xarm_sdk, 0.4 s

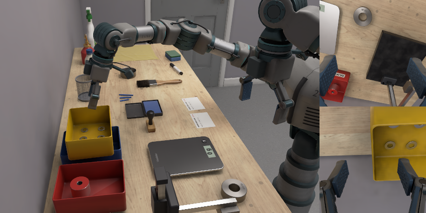R 711 -308 164, 30 -7 -95, 24 97 1, 71. L 432 134 302, 0 0 -100, 0 100 0, 96. Base. Camera 869 533 637, -37 -77 -51, -90 43 1
right.set_servo_cartesian([711.1, -307.6, 164.2, 179.7, 18.0, 165.9])
right.set_gripper_position(633)
left.set_servo_cartesian([432.4, 134.3, 301.8, 180.0, -0.1, 180.0])
left.set_gripper_position(850)
base.move(0.0, 0.0, 0.0)

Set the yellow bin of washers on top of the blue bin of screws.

right.set_servo_cartesian([642.8, -297.1, 202.6, 179.7, 18.0, 165.9])
right.set_gripper_position(835)
left.set_servo_cartesian([432.3, 134.6, 301.5, 180.0, -0.1, 180.0])
base.move(0.0, -0.2, 0.0)
